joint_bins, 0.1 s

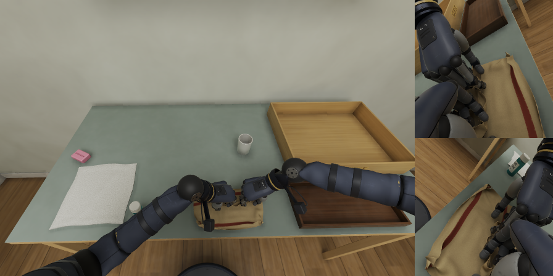R joints 55 56 -93 106 95 -42 -59, 377 -157 23, 0 0 -100, -9 100 0, 12, tips 14 27 124, 15 66 125, 7 43 75, -10 40 66, -21 39 60. L joints 15 14 -51 107 -148 68 163, 369 -60 20, 0 -2 -100, -33 95 -2, 13, tips 15 -27 124, 15 -66 125, 6 -44 74, -10 -40 66, -21 -39 60. Torso joints 805. Base. Head 0 49. Camera 128 0 674, 66 0 -75, 0 -100 0

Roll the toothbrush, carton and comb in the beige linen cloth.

129 129 128 129 128 127 129 32 128 128 128 128 128 128 128 128 128 128 128 128 128 128 128 128 128 128 129 128 129 128 34 128 128 128 128 128 128 128 128 128 128 128 128 128 128 128 128 128 128 128 128 128
